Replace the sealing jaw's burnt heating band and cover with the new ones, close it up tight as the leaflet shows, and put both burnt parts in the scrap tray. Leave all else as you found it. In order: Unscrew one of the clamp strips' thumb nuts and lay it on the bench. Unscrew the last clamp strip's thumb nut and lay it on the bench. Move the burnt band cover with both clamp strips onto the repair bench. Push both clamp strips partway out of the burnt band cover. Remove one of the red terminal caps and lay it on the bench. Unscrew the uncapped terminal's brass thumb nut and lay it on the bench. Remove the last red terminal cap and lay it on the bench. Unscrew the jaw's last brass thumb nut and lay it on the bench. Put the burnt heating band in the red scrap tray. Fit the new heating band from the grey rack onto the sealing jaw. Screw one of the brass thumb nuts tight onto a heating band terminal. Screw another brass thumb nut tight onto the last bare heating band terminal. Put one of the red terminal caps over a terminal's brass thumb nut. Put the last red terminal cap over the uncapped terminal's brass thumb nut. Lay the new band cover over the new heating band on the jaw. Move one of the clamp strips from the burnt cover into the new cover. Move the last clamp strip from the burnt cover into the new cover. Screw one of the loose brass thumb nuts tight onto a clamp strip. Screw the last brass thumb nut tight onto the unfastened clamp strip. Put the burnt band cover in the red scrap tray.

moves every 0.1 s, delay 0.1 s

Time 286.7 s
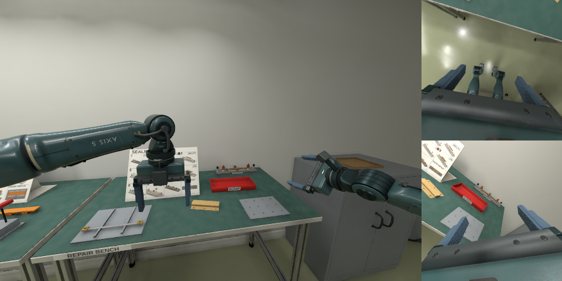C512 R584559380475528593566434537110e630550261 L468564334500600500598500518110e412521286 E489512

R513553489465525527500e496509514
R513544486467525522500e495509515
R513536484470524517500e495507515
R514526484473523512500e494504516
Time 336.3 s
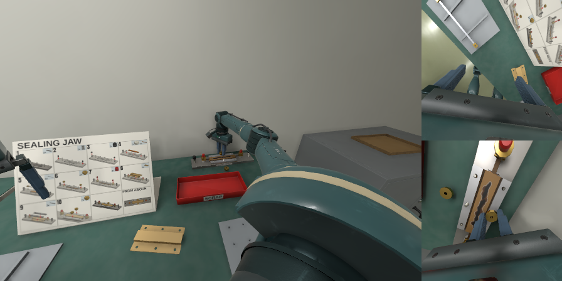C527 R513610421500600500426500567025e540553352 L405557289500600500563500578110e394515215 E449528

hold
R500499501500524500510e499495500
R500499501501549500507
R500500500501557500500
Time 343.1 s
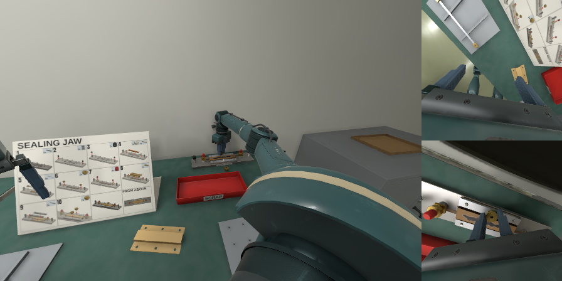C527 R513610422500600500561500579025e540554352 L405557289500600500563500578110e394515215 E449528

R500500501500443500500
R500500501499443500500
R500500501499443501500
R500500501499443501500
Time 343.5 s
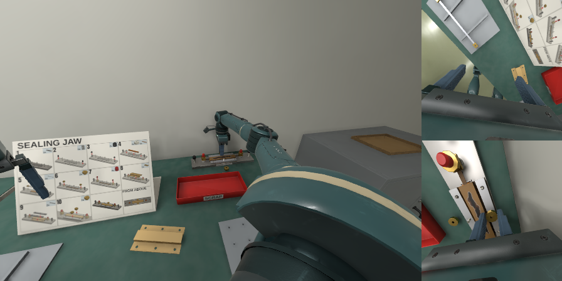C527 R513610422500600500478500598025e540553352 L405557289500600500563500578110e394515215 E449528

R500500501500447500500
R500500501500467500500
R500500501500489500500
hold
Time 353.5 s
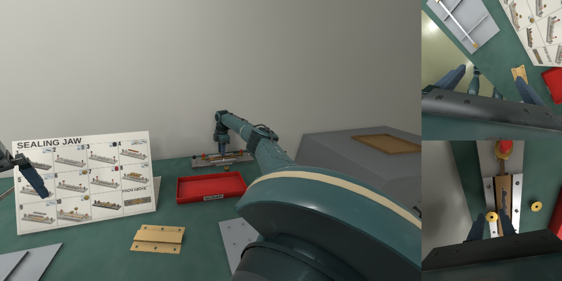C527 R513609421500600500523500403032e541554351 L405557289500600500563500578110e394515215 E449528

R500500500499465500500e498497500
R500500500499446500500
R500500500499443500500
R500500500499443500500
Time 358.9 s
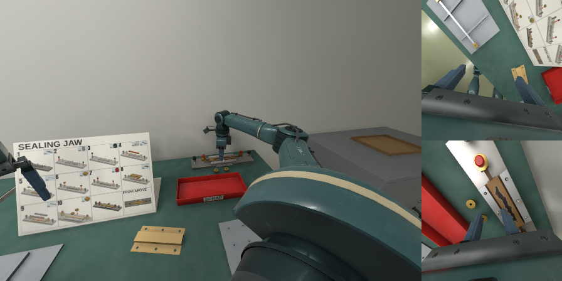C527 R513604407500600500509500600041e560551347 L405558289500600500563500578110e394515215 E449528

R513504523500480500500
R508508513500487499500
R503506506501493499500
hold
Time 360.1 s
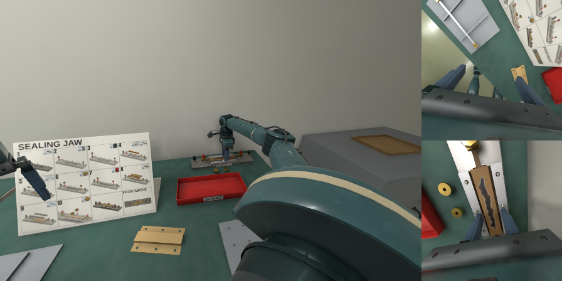C527 R518613416500600500480500598040e553554349 L405558289500600500563500578110e394515215 E449528

hold
R500501500500500500484
hold
hold
hold
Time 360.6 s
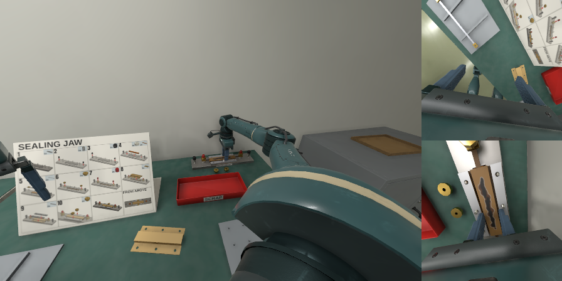C527 R518613416500600500480500598029e553554349 L405558289500600500563500578110e394515215 E449528

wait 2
R500499500
R500497500
R500494500
R499491500
R500489500
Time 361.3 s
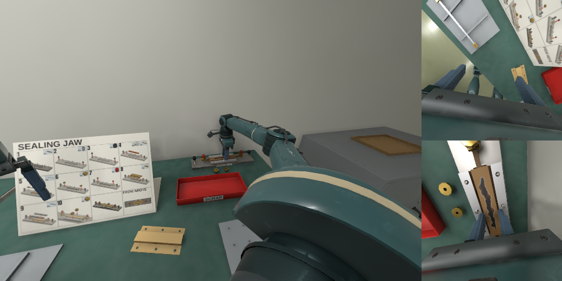C527 R518612415500600500480500598029e553554349 L405558289500600500563500578110e394515215 E449528

R500487500
R500487500
R500489500
R500494500
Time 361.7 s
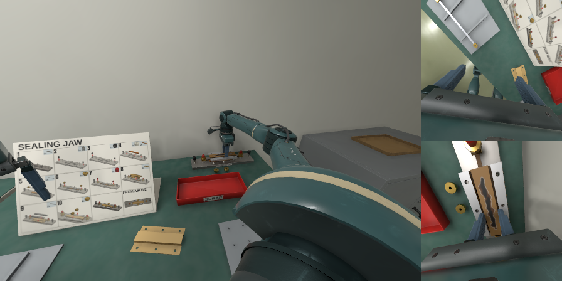C527 R518607415500600500480500598029e553552349 L405558289500600500563500578110e394515215 E449528

hold
hold
R501495498500502500500
R503491496500506500500
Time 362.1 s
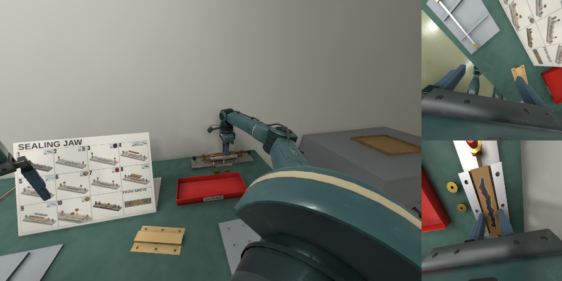C527 R518605415500600500480500598029e553552349 L405558289500600500563500578110e394515215 E449528

R507490491500510501500
R511490485500514501500
R516491478500518500500
R520492473499521500500
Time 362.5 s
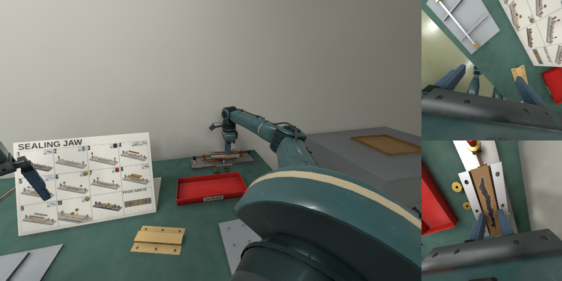C527 R522601411500600501495499600029e560550347 L405558289500600500563500578110e394515215 E449528

R522494470499524500500
R523496468500526500500
R524498467500526500500
R525500467499526500500e530482475
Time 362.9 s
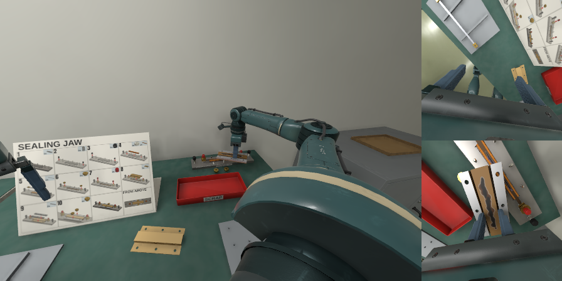C527 R531599399500600501530499595029e576543338 L405558289500600500563500578110e394515215 E449528

R525503467499526500500e527486474
R524505468500526501500e525484472
R524507468500525501500e522483472
R523509469499525500500
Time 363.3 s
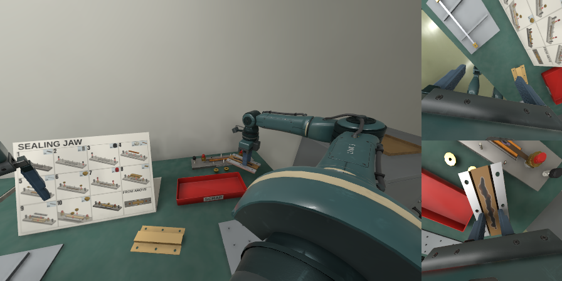C527 R542600384500600501565499576029e589535326 L405558289500600500563500578110e394515215 E449528

R522514471500526500500
R520518473500525500500
R516519479500521500500
R511519485500517500500
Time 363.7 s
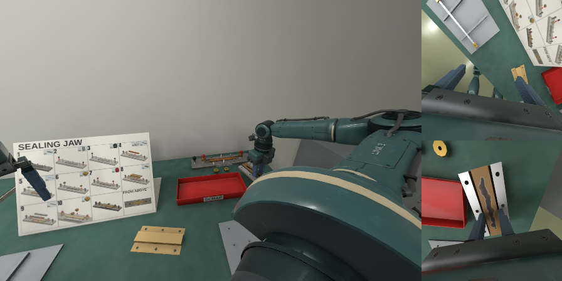C527 R552607371500600500589500545029e596529315 L405559289500600500563500578110e394515215 E449528

R506516492500513500500
R503513496500509500500
R501510498500506500500
R500507500500505500500
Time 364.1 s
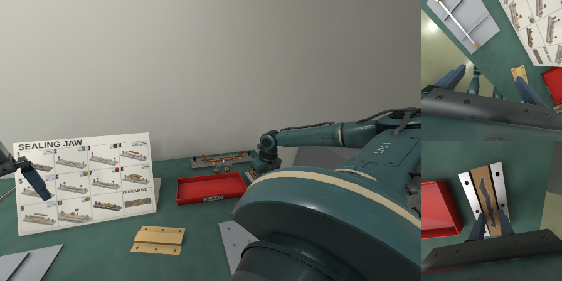C527 R555614367500600500597500525029e597528313 L405559289500600500563500578110e394515215 E449528

R500504500
R500503500
R500502500
hold
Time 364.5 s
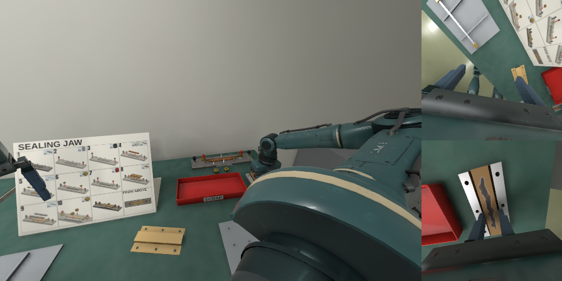C527 R555617367500600500598500521029e596528314 L405559289500600500563500578110e394515215 E449528

hold
R500501500500500499510
R500501500500500499504
hold
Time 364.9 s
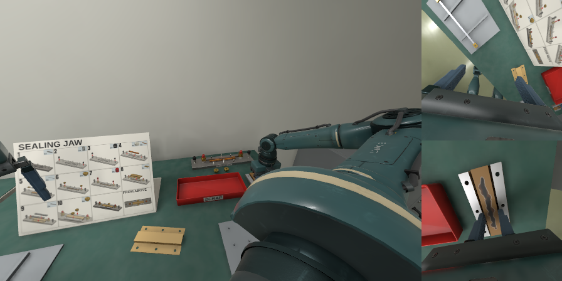C527 R555617367500600500598500521033e596528314 L405559289500600500563500578110e394515215 E449528

hold
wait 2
R501495498
R502490493500500500525
R504489481
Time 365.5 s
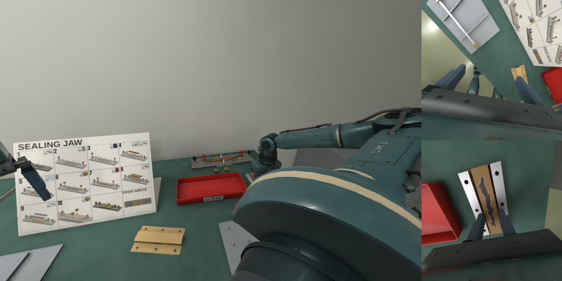C527 R555616366500600500598500521033e596528313 L405559289500600500563500578110e394515215 E449528

R506492468e510491474
R507500463
R507507467500499501500
R505512479
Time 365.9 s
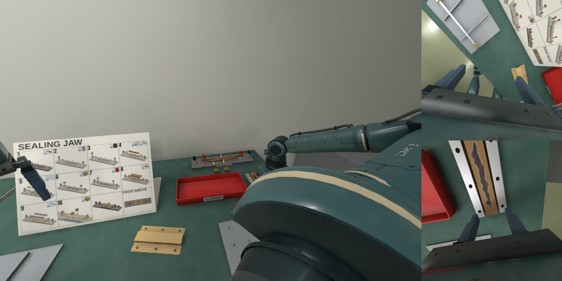C527 R558613355500600500598499521058e600523303 L405558289500600500563500578110e394515215 E449528

R502514491
R500509498
hold
hold
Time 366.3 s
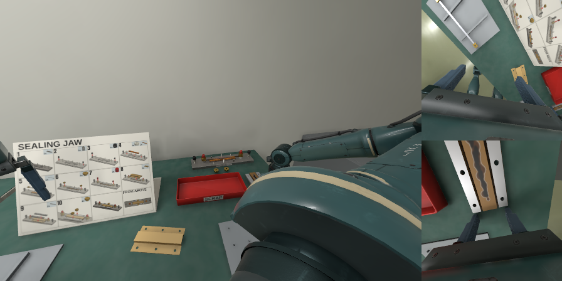C527 R559618349500600500598500522058e601522301 L405558289500600500563500578110e394515215 E449528

R499500503
R498500508
R497500512
R497500516
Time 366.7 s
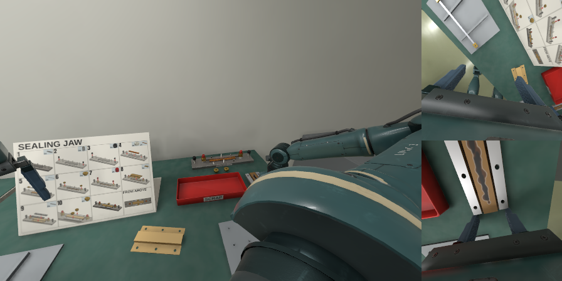C527 R558618351500600500598500522058e600523303 L405558289500600500563500578110e394515215 E449528

R496500520
R495500522
R495500521
R496500520
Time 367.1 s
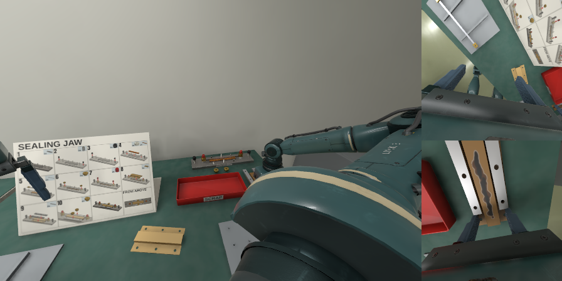C527 R557618360500600500598500522058e599526309 L405558289500600500563500578110e394515215 E449528

R497500517
R498500512
R498500507
hold
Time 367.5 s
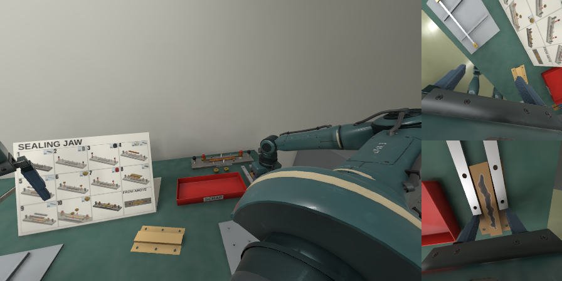C527 R555618366500600500598500522058e597528313 L405558289500600500563500578110e394515215 E449528

hold
hold
R501492500500502500469
R500483502500504500500
R497473510500508500500e501503499
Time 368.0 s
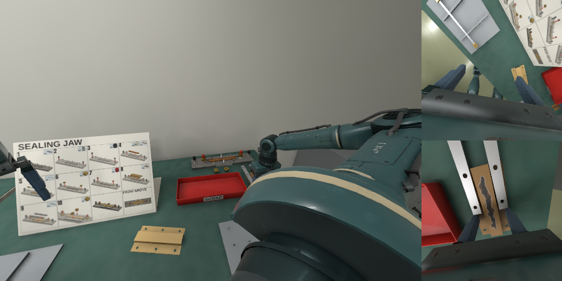C527 R555617366500600500598500521058e597528313 L405558289500600500563500578110e394515215 E449528

R494466521500513499500
R491467535500518499500
R488472545500520500500
R486478552500520500500
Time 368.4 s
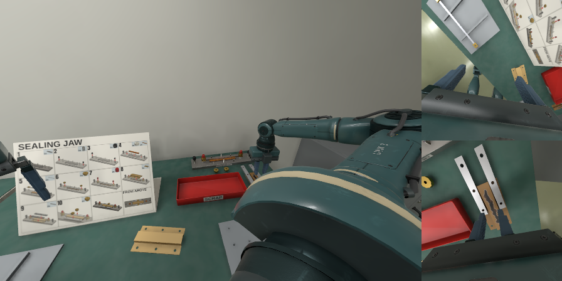C527 R553603376500600500600500501027e595530317 L405558289500600500563500578110e394515215 E449528

R486484555500520500500
R486489557501520499500
R486494556501520499500
R486500552501518500500
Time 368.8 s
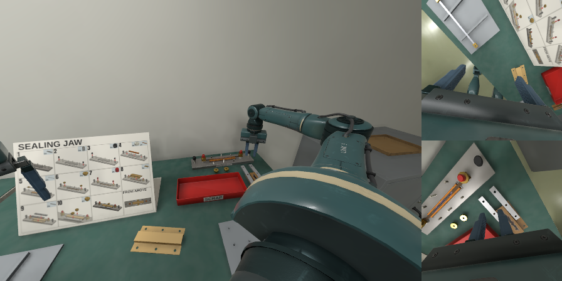C527 R546595400500600500596500471027e582539334 L405558289500600500563500578110e394515215 E449528

R488505545501516499500
R492509531501512499500
R495511518501508499500
R499507509
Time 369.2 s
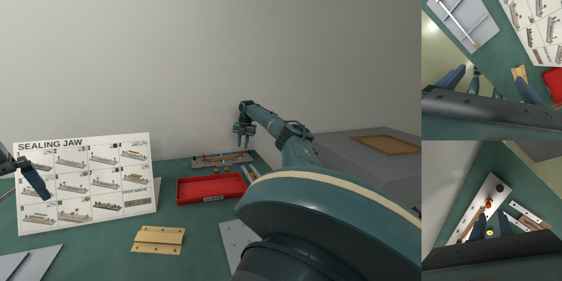C527 R541597418499600498586500448027e561549346 L405558289500600500563500578110e394515215 E449528

hold
hold
hold
R501507500501500500500
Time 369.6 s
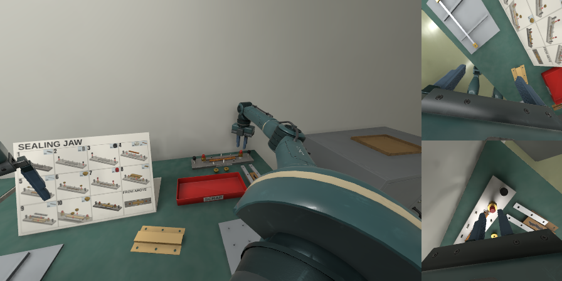C527 R541598420500600499584500446027e558550348 L405558289500600500563500578110e394515215 E449528

R502515499
R502516499
R500513500
R500509500
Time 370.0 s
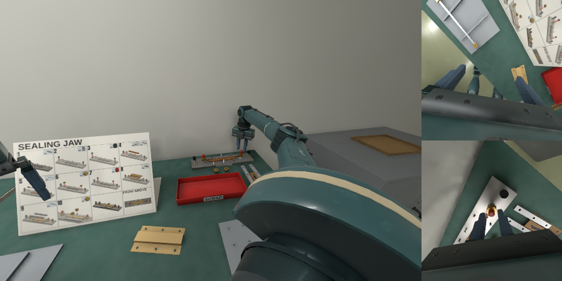C527 R541603420500600500584500446027e559551347 L405558289500600500563500578110e394515215 E449528

hold
R500501500
R500500500500500500481
hold
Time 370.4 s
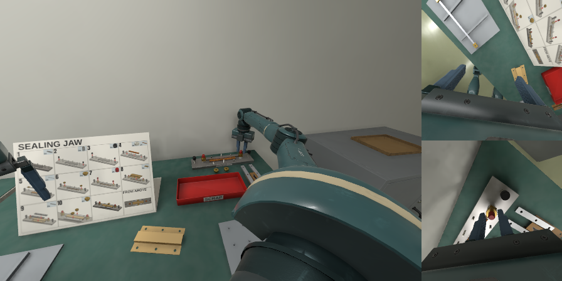C527 R541606420500600500584500446027e559552347 L405558289500600500563500578110e394515215 E449528

hold
hold
hold
hold
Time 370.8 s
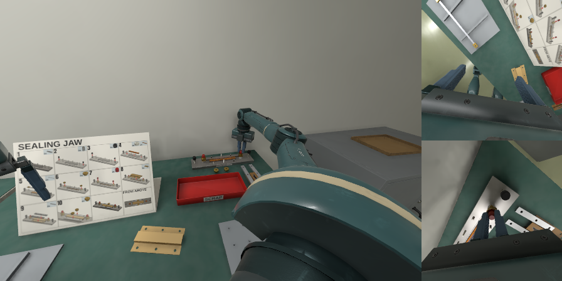C527 R541606420500600500584500446014e559552347 L405558289500600500563500578110e394515215 E449528

R500498500
R500495500
R500492500
R500491500
R500494500
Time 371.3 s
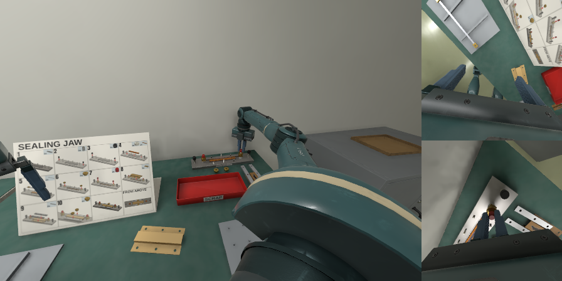C527 R541604420500600500584500446014e559551347 L405558289500600500563500578110e394515215 E449528

R500495500
R500496500
hold
hold
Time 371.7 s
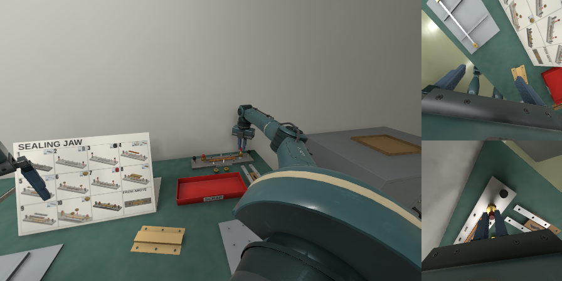C527 R541602420500600500584500446014e559551347 L405558289500600500563500578110e394515215 E449528

hold
R502495497500504500500
R507490493500508500500
R517490485500512500500
R526493477500516500500
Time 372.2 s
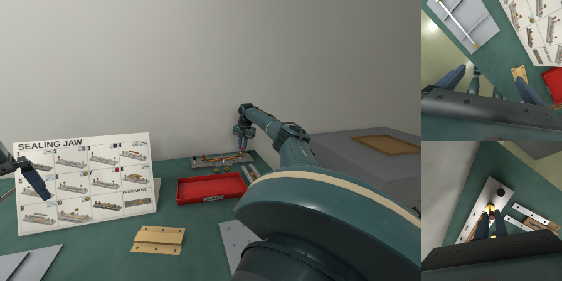C527 R543599419500600500580500441014e562550346 L405558289500600500563500578110e394515215 E449528

R534500470500521500500
R538509466500524501500e544473470
R538517466500525501500e535473470
R535524468499525501500e526478473
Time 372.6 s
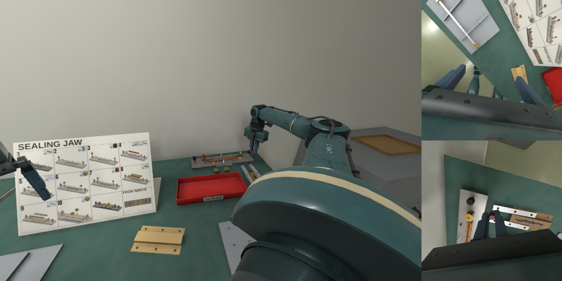C527 R557600407501600501559501419014e580540335 L405558289500600500563500578110e394515215 E449528

R527529475499522500500
R519530483499518500500
R510525490500513500500
R505517496500509500500
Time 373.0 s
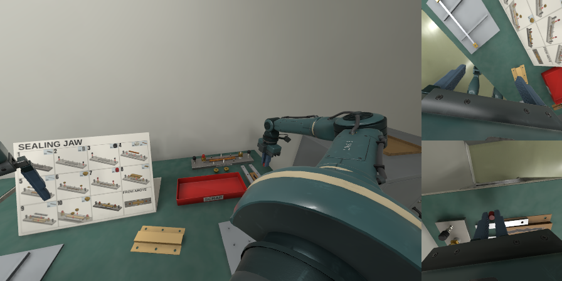C527 R569612396500600500529500404014e588534327 L405558289500600500563500578110e394515215 E449528

R502511498500505500500
R500508500500502500500
R500505500500501500500
R500503500
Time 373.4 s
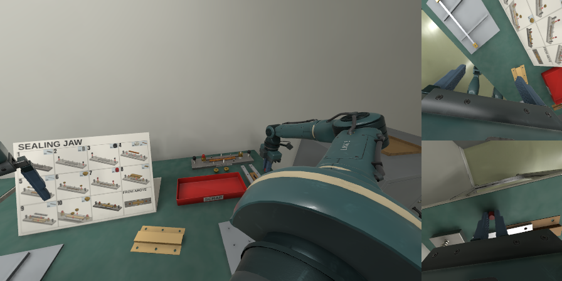C527 R570618394500600500520500402014e588534327 L405558289500600500563500578110e394515215 E449528

hold
hold
R500501500500500499512
hold
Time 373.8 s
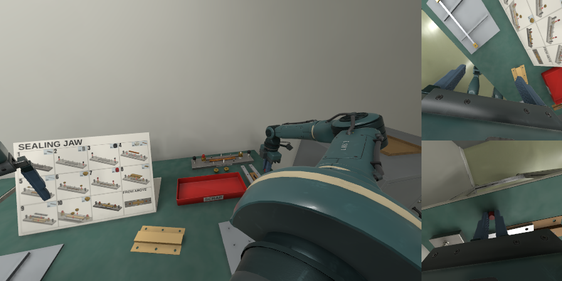C527 R570618395500600500519500402014e588534327 L405558289500600500563500578110e394515215 E449528

hold
hold
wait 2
R499492501500501501508
R497484503500503500500
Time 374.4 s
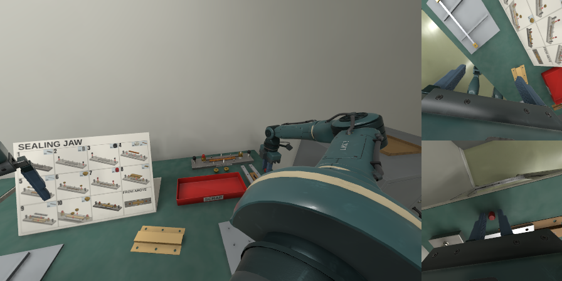C527 R570618394500600500519500402026e587534327 L405558289500600500563500578110e394515215 E449528

R492475507500505500500
R485470513500506500500
R476469522500508500500
R467473529500509500500
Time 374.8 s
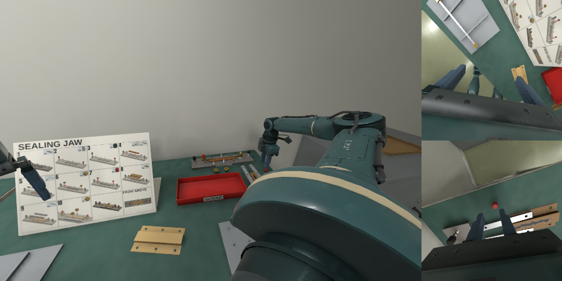C527 R566608398500600500512500401034e587534328 L405558289500600500563500578110e394515215 E449528

R463481534500509500500
R462489535500509499500
R464498532500508499500
R469504527501506500500
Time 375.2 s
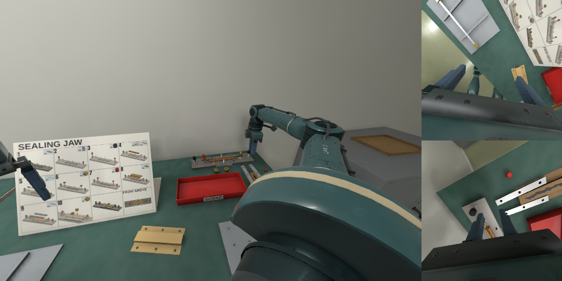C527 R551599412500600500498500400034e573545340 L405558289500600500563500578110e394515215 E449528

R480509518501505500500
R490511509
R496508504501501499500
hold
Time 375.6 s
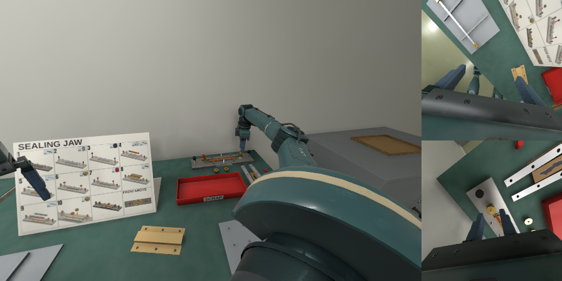C527 R541602420499600500491500400034e559551347 L405558289500600500563500578110e394515215 E449528

R499500501500500500500
hold
R500500500
R501501500
